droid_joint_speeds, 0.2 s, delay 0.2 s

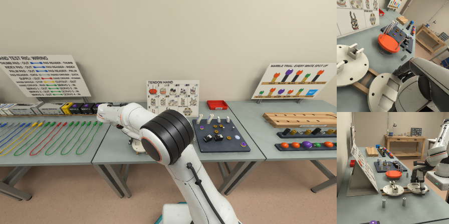R joints -49 31 84 -62 114 104, 481 325 12, 0 0 -100, 3 -100 0, 136, tips 21 -16 175, 30 144 178, 6 139 178, -18 139 173, -40 141 149. Torso joints 358. Base. Camera 27 159 620, 78 1 -62, 1 -100 0

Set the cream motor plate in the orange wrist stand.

[-0.01, -0.03, -0.04, -0.05, 0.09, -0.07, 0.14, 0.006, 0.137, 0.019, 0.000, -0.061, 0.017, 0.000, -0.037, 0.000, 0.000, 0.000, 0.000, 0.000, 0.000, 0.000, 0.000, 0.000, 0.000, 0.00]
